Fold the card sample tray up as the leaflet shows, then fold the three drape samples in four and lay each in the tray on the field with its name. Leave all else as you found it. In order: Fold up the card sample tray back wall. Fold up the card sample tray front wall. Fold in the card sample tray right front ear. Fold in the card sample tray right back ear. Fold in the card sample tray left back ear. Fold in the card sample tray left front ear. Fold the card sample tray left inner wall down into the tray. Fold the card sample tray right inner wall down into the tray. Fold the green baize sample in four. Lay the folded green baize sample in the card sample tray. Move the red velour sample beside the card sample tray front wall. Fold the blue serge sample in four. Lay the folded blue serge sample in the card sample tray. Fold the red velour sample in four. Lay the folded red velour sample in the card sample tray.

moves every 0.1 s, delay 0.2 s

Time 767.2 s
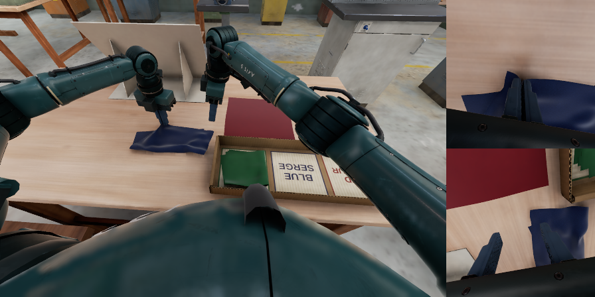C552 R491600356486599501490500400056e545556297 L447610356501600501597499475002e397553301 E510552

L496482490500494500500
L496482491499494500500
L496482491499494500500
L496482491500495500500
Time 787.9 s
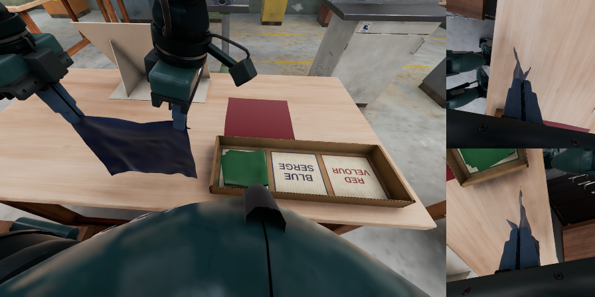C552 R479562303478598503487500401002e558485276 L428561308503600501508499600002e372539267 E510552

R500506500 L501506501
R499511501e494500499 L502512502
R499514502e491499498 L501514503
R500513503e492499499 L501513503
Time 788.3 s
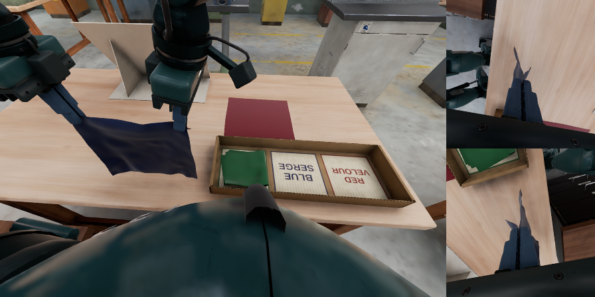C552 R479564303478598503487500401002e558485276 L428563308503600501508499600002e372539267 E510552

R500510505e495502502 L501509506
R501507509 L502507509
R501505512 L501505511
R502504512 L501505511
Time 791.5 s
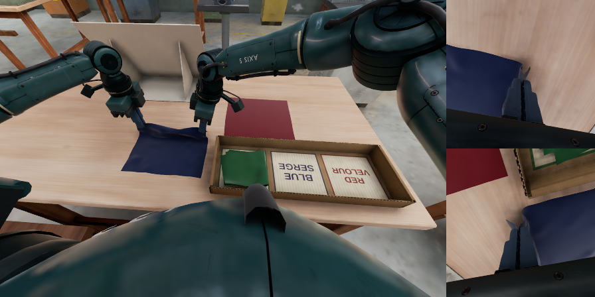C552 R483606343478598503487500401002e548522297 L432605348503600501508499600002e384552288 E510552

R500513509e498518502 L501513509
R501508506e499513502 L500507505
R500505504 L500504504
R500504504 L500505503
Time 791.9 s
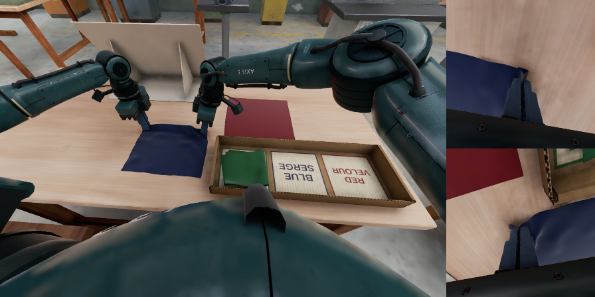C552 R483612347478598503487500401002e547532298 L433611352503600501508499600002e387555291 E510552

L500505502
hold
hold
R500500500
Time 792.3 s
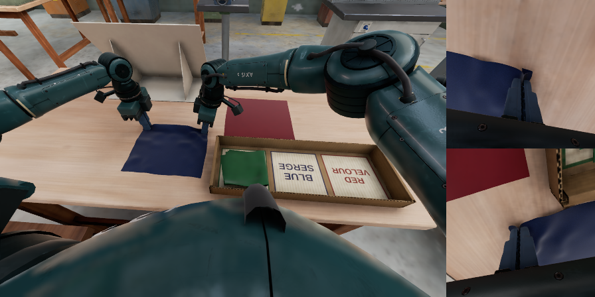C552 R483614348478598503487500401002e547534299 L433613354503600501508498600002e387556292 E510552

hold
hold
R500500500500500500540 L500500500500500500540
R499500500500500500540 L500499500500500500540
R499500500500500500537 L500499500500500500539
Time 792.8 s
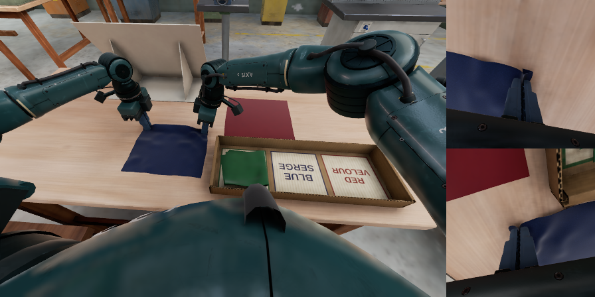C552 R483614348478598503487500401003e547534299 L433613354503600501508498600002e388556292 E510552

hold
hold
hold
hold
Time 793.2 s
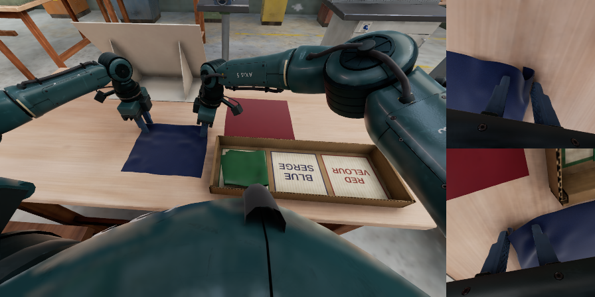C552 R483614348478598503487500401038e546534299 L433613354503600501508498600036e387556292 E510552

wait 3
R501500500
hold
R500499501 L500499501
R499494503 L501493502
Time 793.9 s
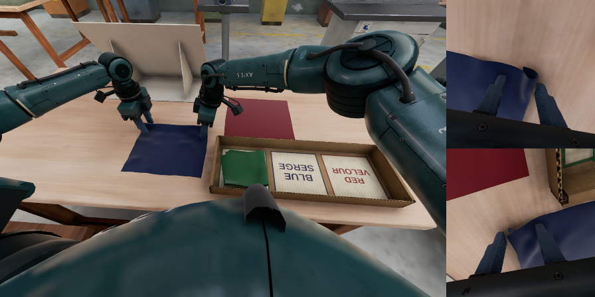C552 R483614348478598503487500401043e547534299 L433613354503600501508498600044e387556292 E510552

R499488504 L501486503
R498483502 L502481501
R496482496 L503481495500500499500
R491487487500499497500 L506487485499500497500
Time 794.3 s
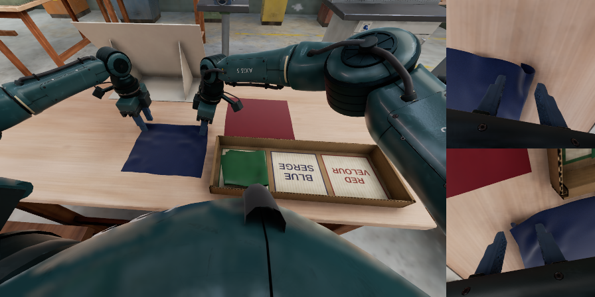C552 R483610350478598503487500401043e546534299 L433609354503600502508498600044e388555292 E510552

R487494480499498495500 L508494477499501495500
R484499475499498494500 L510499473499501493500
R485501476499498495500 L509501473499501493500
R488504480 L508505477
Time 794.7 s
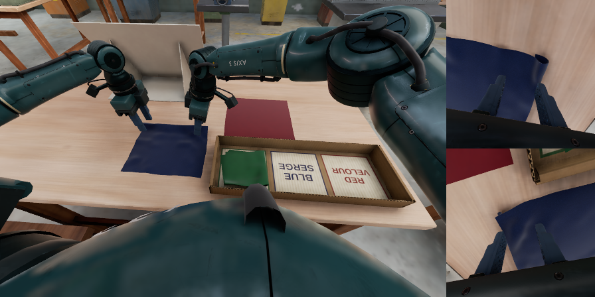C552 R479606344483598502489500401043e544529298 L436604348508600501509498600044e385553290 E510552

R491508485500499499500 L506507482
R495506492 L504506490
hold
hold
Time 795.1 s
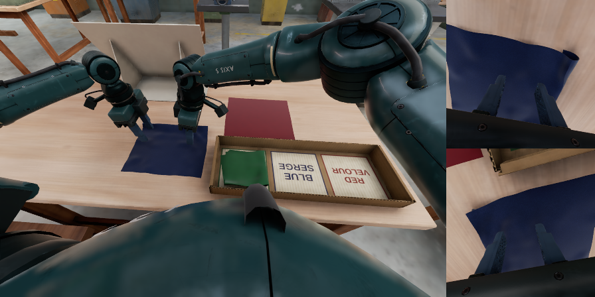C552 R474608336486599502491500400043e540526296 L439606339513599500509499600044e381553284 E510552

hold
R501507501e502508502 L500507501
R501514501e503516503 L500514501e501499501
R501517501500501500500e501516503 L500517501499500499500e501501501
R501515501 L499515502
